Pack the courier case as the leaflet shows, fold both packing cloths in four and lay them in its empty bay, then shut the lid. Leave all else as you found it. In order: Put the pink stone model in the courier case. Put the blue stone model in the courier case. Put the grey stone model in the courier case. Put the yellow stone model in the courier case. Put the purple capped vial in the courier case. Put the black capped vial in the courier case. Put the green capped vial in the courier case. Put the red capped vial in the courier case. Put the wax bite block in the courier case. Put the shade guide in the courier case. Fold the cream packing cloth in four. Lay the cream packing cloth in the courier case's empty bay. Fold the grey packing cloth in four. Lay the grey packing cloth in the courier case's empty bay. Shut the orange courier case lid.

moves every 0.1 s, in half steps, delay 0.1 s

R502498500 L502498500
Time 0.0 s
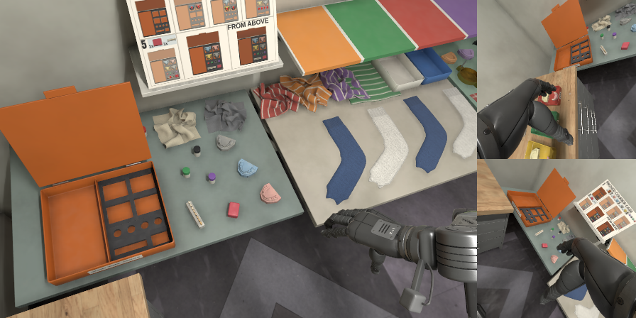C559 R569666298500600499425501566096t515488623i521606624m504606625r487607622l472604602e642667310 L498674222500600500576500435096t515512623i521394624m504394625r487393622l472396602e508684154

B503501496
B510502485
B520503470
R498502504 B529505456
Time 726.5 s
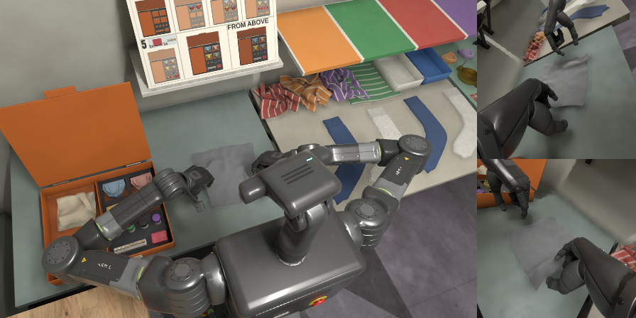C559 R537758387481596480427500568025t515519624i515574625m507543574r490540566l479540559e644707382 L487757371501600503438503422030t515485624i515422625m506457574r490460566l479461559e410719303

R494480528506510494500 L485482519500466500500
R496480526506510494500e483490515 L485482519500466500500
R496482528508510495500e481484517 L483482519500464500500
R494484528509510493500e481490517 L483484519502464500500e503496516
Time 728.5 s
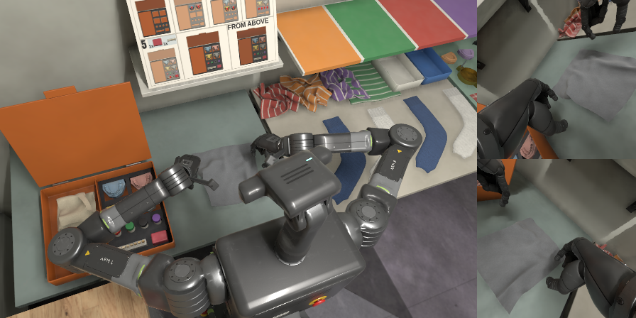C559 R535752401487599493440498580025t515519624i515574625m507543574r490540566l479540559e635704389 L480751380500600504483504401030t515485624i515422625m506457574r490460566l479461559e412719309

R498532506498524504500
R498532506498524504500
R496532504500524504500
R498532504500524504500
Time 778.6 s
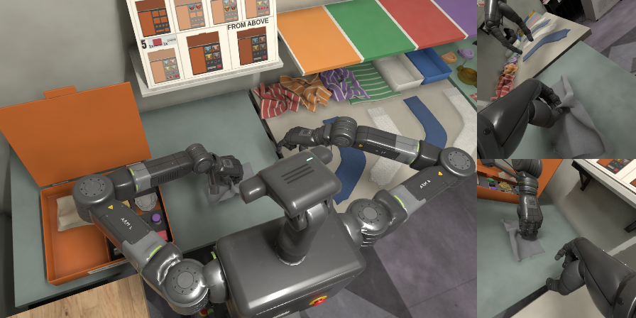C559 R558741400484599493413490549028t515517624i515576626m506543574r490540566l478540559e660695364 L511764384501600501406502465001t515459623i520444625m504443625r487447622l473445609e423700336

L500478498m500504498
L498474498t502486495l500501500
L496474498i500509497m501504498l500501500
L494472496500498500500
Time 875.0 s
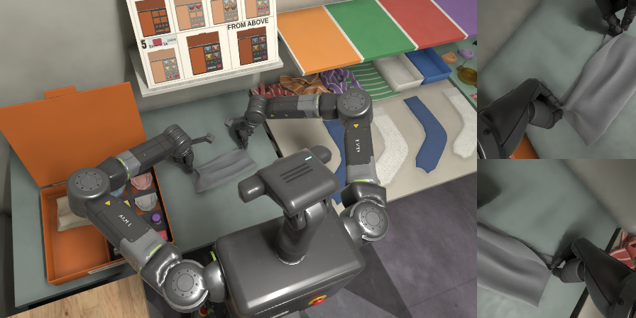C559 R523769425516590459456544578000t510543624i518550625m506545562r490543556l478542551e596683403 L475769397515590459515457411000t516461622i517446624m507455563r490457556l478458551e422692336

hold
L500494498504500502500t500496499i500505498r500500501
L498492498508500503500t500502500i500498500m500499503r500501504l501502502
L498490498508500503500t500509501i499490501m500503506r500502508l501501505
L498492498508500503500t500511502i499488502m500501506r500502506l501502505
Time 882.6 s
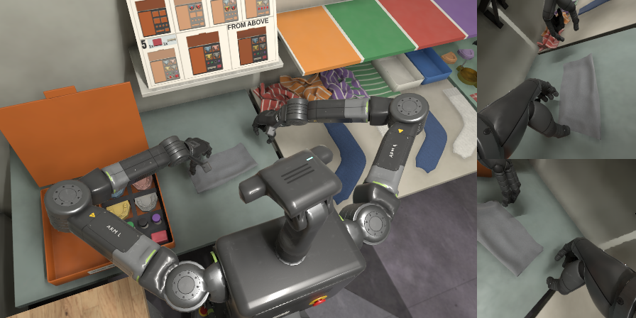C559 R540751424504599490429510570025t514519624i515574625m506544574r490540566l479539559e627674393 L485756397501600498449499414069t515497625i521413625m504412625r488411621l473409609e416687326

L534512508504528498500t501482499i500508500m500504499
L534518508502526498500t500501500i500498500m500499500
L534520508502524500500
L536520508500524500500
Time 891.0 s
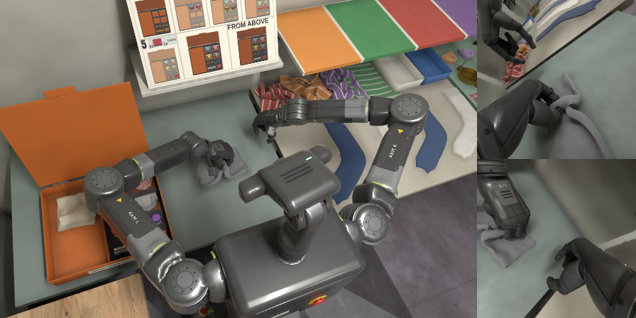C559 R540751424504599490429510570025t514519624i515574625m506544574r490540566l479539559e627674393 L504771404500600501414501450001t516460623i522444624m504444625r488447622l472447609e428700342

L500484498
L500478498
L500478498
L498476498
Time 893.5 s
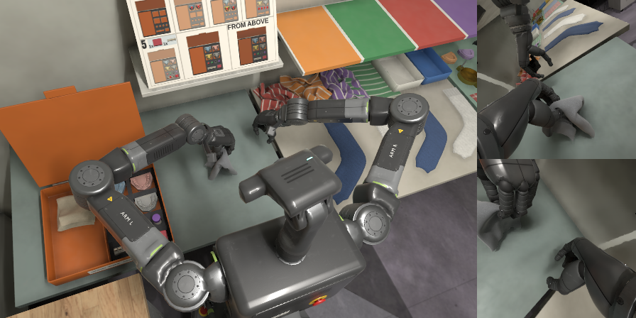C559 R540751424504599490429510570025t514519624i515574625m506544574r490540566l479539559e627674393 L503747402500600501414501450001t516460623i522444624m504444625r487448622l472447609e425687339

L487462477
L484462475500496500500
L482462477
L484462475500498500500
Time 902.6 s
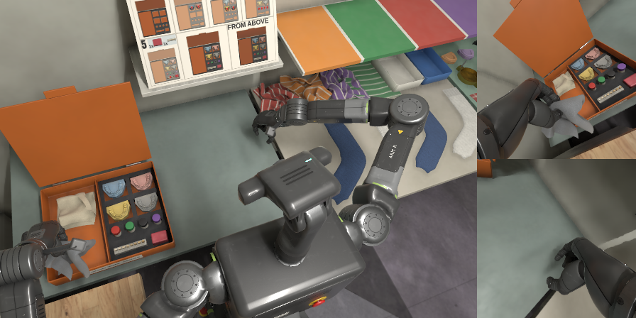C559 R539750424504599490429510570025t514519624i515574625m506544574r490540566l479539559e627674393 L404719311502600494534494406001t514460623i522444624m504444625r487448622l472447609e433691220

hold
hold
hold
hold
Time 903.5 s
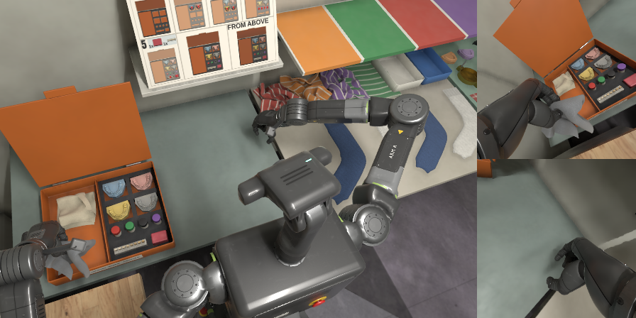C559 R539750424504599490429510570025t514519624i515574625m506544574r490540566l479539559e627674393 L404719311502600494534493406001t514460623i522444624m504444625r487448622l472447609e433691220

L501532480494498498500
L501530480494500498500
L501530480494500500500
L503530480494500500500
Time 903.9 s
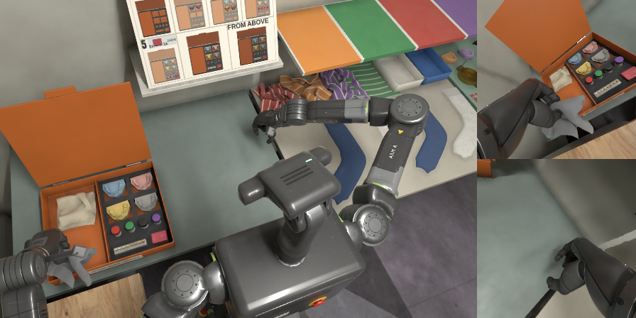C559 R539750424504599490429510570025t514519624i515574625m506544574r490540566l479539559e627674393 L404725307504599490535490407001t514460623i522444624m504444625r487448622l472447609e436691218

L505524478494500498500
L508516476
L506512476496500500500
L506514476496500500500e519508487
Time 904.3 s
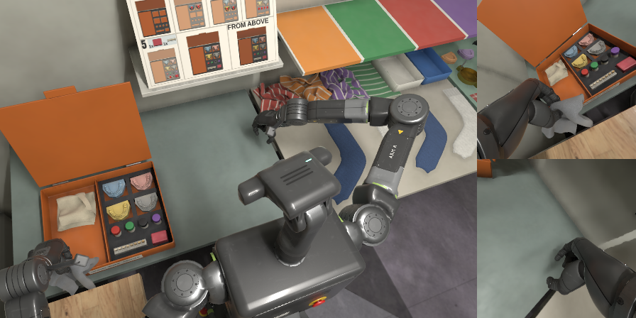C559 R539750424504599490429510570025t514519624i515574625m506544574r490540566l479539559e627674393 L405731301505599487534486407001t514460623i522444624m504444625r487448622l472447609e440691215

L506516476496500498500
L505516480496500498500
L503522488496500500500
L502528496496500500500
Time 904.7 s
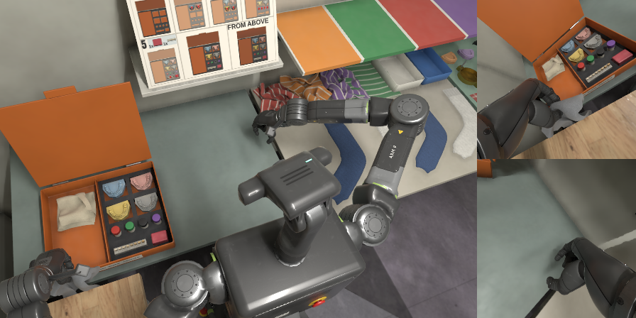C559 R539750424504599490429510570025t514519624i515574625m506544574r490540566l479539559e627674393 L406734296506599484534483408001t514460623i522444624m504444625r487448622l472447609e444692213

L500530502494500498500
L500528504
L498530502496500500500
L498528502496500500500
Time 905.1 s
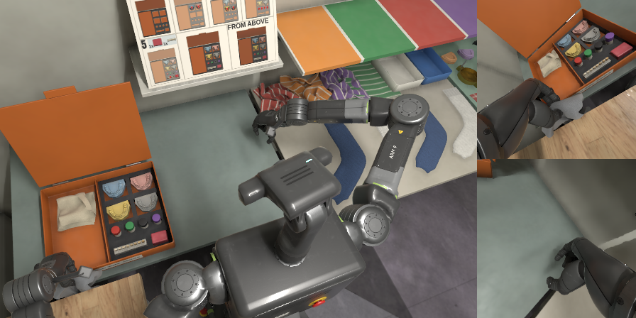C559 R539750424504599490429510570025t514519624i515574625m506544574r490540566l479539559e627674393 L406741296507598481534480408001t514460623i522444624m504444625r487448622l472447609e443691213

L500516502
hold
hold
hold
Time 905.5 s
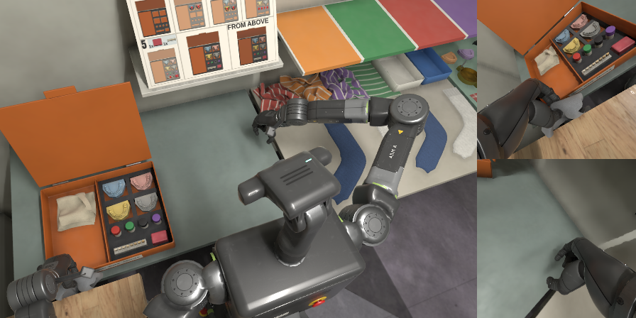C559 R539750424504599490429510570025t514519624i515574625m506544574r490540566l479539559e627674393 L405745295507598479534478409001t514460623i522444624m504444625r487448622l472447609e442691213

hold
L500498504
L502498506
L502498506
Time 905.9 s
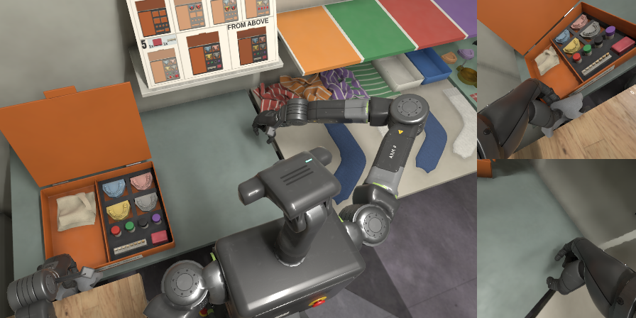C559 R539750424504599490429510570025t514519624i515574625m506544574r490540566l479539559e627674393 L405745296507598479534478409001t514460623i522444624m504444625r487448622l472447609e442691214

hold
hold
hold
hold
L497502512498500500500
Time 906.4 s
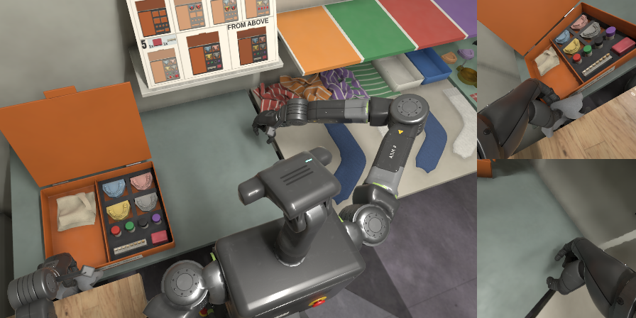C559 R539750424504599490429510570025t514519624i515574625m506544574r490540566l479539559e627674393 L405745296507598479534478408001t514460623i522444624m504444625r487448622l472447609e442690214

L494504524496500498500e473502516
L492506528494500498500e466502522
L490504527494500500500e466500526
L492504528494500500500
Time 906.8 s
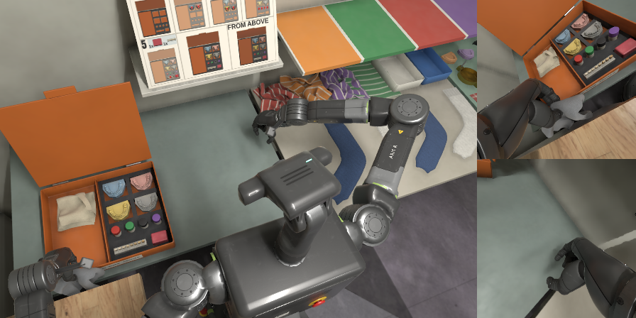C559 R539750424504599490429510570025t514519624i515574625m506544574r490540566l479539559e627674393 L404746300508597477534475409001t514460623i522444624m504444624r487448622l472447609e437691217

L492504528496500500500
L492504528496500500500
L492506528496500498500
L492510526496500498500
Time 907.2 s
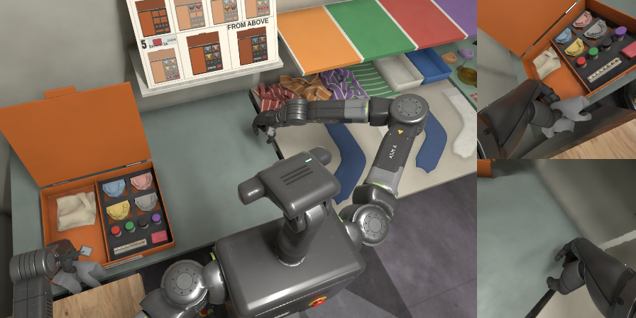C559 R539750424504599490429510570025t514519624i515574625m506544574r490540566l479539559e627674393 L402747306509596473534472410001t514460623i522444624m504445624r487448622l472447609e430690223

L494512524496500500500
L494512524496500500500
L494512524496500500500
L492514524496500498500
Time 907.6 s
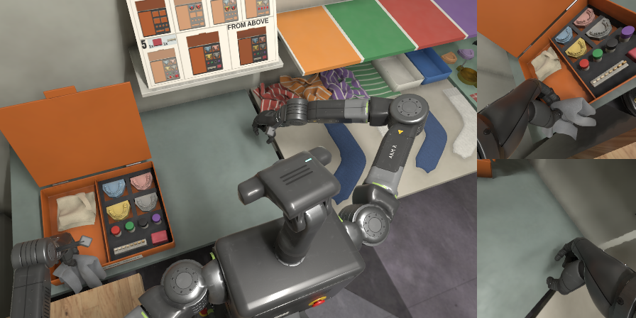C559 R539750424504599490429510570025t514519624i515574625m506544574r490540566l479539559e627674393 L400750311510595471533469411001t514460623i522444624m504445624r487448622l472447609e425690228

L492514524494500498500
L494514524
L496514524496500500500
L497516522496500500500
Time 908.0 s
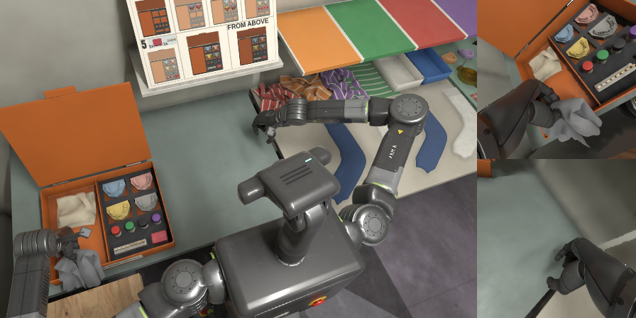C559 R539750424504599490429510570025t514519624i515574625m506544574r490540566l479539559e627674393 L398754315512594467533465412001t514460623i522444624m504445625r487448622l472447609e420690234

L495516520
L495516518498500500500
L495516518
L497516518496500500500
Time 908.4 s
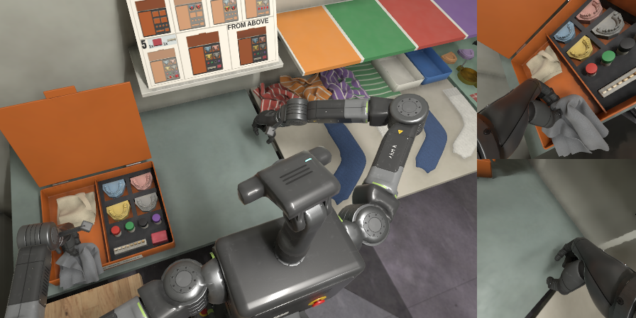C559 R539750424504599490429510570025t514519624i515574625m506544574r490540566l479539559e627674393 L397758319512593465532463413001t514460623i522444624m504445624r487448622l472447609e416691239

L497514516
L499508510498500500500
hold
L502498500
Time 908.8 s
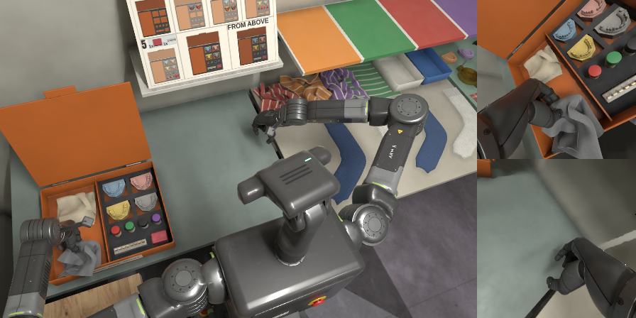C559 R539750424504599490429510570025t514519624i515574625m506544574r490540566l479539559e627674393 L396761322513592463532461414001t514460623i522444624m504445624r487448622l472447609e413691244

hold
hold
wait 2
L502496498
hold
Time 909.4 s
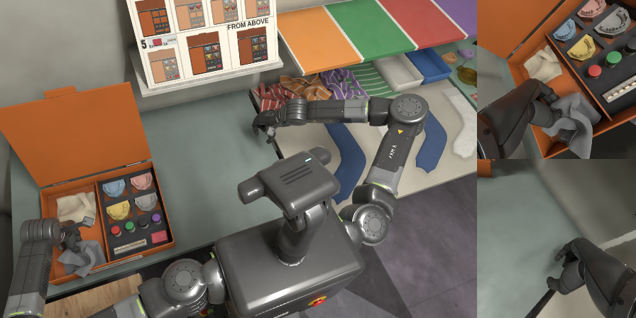C559 R539750424504599490429510570025t514519624i515574625m506544574r490540566l479539559e627674393 L396761322513592464532461414001t514460623i522444624m504445624r487448622l472447609e413691244

hold
hold
L500504506
L497508512498500500500
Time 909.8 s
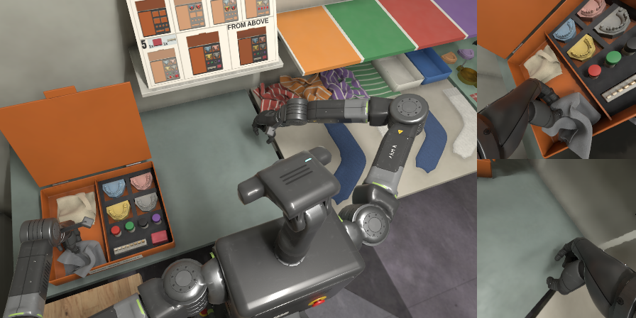C559 R539750424504599490429510570025t514519624i515574625m506544574r490540566l479539559e627674393 L396760322513592464532462414001t514460623i522444624m504445624r487448622l472447609e414691243

L495510514
L495508514498500498500
L497508516498500498500
L497508516498500500500
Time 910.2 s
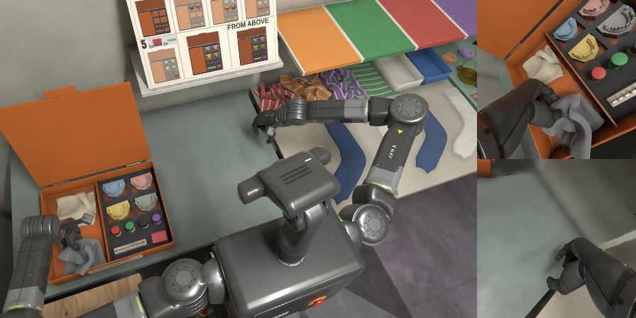C559 R539750424504599490429510570025t514519624i515574625m506544574r490540566l479539559e627674393 L395763325514592462532460414001t515460623i522444624m504445624r487448622l472447609e412692247

L497508516498500500500
L495508516498500500500
L495506516496500500500
L495506516
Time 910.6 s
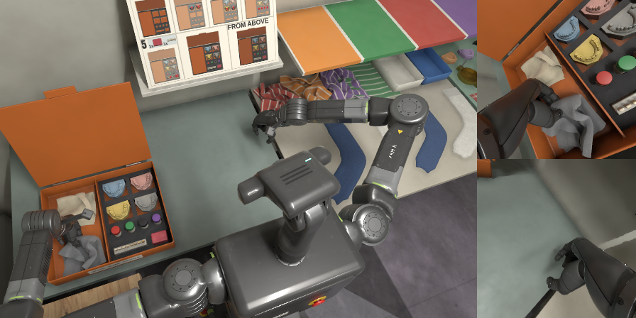C559 R539750424504599490429510570025t514519624i515574625m506544574r490540566l479539559e627674393 L394765328514591461531458415001t515460623i522444624m504445624r487448622l472447609e410693251

L497504516498500500500
L497504514498500500500
L499504512496500500500
L499506510
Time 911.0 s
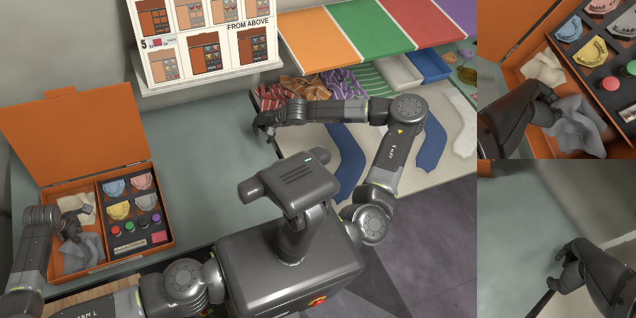C559 R539750424504599490429510570025t514519624i515574625m506544574r490540566l479539559e627674393 L393767331515590459531456416001t515460623i522444624m504445624r487448622l472447609e408694256

L499504508
hold
hold
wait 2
L500496500
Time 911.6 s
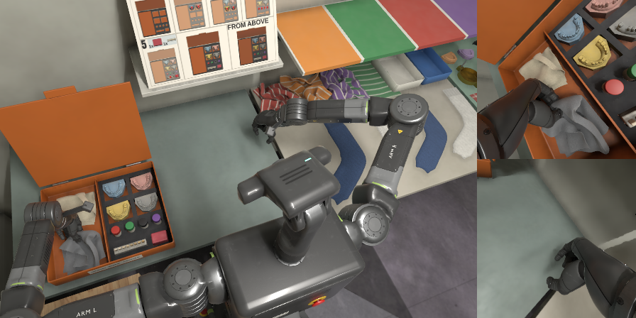C559 R539750424504599490429510570025t514519624i515574625m506544574r490540566l479539559e627674393 L392768332515589458531455416001t515460623i522444624m504445624r487448622l472447609e407694258

L500494502502500500500t502493497i499503499m501500499r500496500l500496501
Lt501505500i499494500m500492500r500488500l499491501
L502494502504500502500t500514502i500487501m500487501r500483500l500484500
Lt500516502i500486501m500487501r500488499
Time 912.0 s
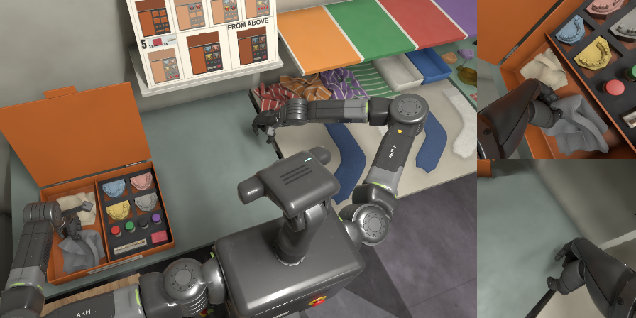C559 R539751424504599490429510570025t514519624i515574625m506544574r490540566l479539559e627674393 L392767333515590459531456416005t515462622i521442624m504440624r487441622l472441610e407694258

L502496502i500491501m500492501r500492500l501491499
L502496502502500500500t500505500m500498500r500497500l501495500
hold
L502498500
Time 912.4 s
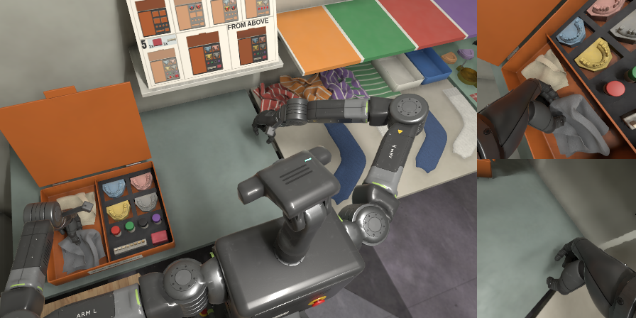C559 R539751424504599490429510570025t514519624i515574625m506544574r490540566l479539559e627674393 L392767333514591460532458415030t515476624i521431625m504430625r487430622l473429609e407694257

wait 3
L502488500502500502500t500503500i500497500m500497500r500497500l500497500
L502480502506500502500
L502476502508500503500
L500476502508500503500
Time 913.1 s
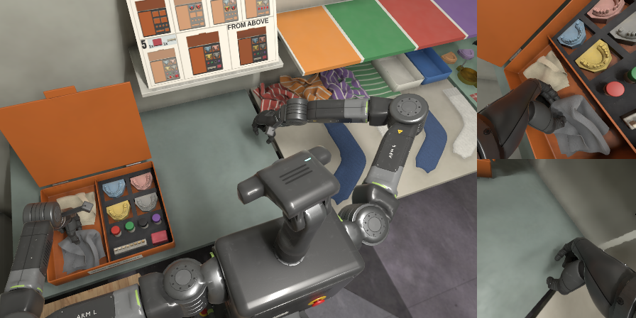C559 R539751424504599490429510570025t514519624i515574625m506544574r490540566l479539559e627674393 L392765334513592462532460414034t515477624i521428625m504429625r487428622l473426610e408694256

L500476502506500502500
L500476502506500502500
L500472498508500503500
L502468494510500503500
